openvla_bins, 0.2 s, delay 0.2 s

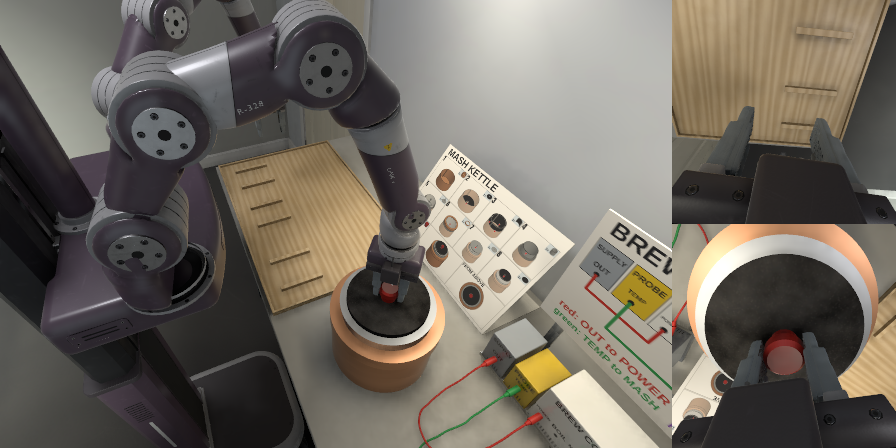R 107 131 721, 0 71 70, -94 -24 24, 39. L -204 -296 1143, 0 72 70, -95 22 -24, 60. Base. Camera 819, 0 -72 -70

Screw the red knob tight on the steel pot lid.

128 127 128 128 157 156 146 128 128 128 128 128 128 162 128 128 128
